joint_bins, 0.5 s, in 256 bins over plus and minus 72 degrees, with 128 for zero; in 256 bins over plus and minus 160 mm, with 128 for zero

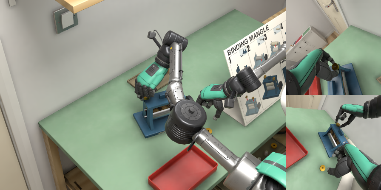R joints 114 32 -88 124 -115 82 -103, 454 23 923, 0 0 -100, 96 29 0, 26, tips 15 18 125, 16 75 126, 6 44 74, -10 40 66, -21 39 59. L joints 119 12 -99 58 74 -115 123, 639 140 955, 0 0 -100, -10 -100 0, 12, tips 15 -27 124, 15 -64 125, 7 -45 63, -10 -43 56, -22 -42 51. Torso joints 152. Base. Camera -108 850 1967, 52 -49 -70, -68 -74 1

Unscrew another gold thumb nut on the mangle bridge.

128 128 128 128 128 128 128 69 128 128 128 128 128 128 128 128 128 128 128 128 128 128 128 128 128 128 128 128 128 128 43 128 132 128 128 124 129 127 130 134 128 130 133 128 130 132 128 128 128 128
